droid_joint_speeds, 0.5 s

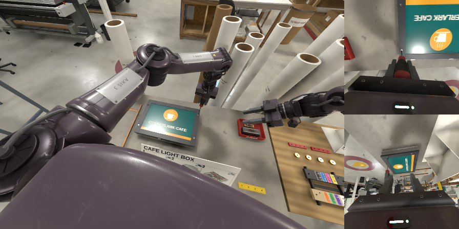R joints 81 58 -87 87 -65 36 30, 517 -187 1176, -6 71 -71, -100 -8 1, 47. L joints 90 -2 -110 44 -76 14 140, 601 26 1089, 0 0 -100, -4 100 0, 29. Torso joints 944. Base. Head 23 57. Camera 123 24 1641, 49 21 -84, 39 -92 0

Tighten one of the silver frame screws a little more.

[0.00, 0.00, 0.00, -0.01, 0.00, 0.00, 0.00, 0.58, -0.04, -0.01, -0.02, -0.04, 0.03, -0.01, -0.02, 1.00, 0.000, 0.000, 0.000, 0.000, 0.00, 0.00]
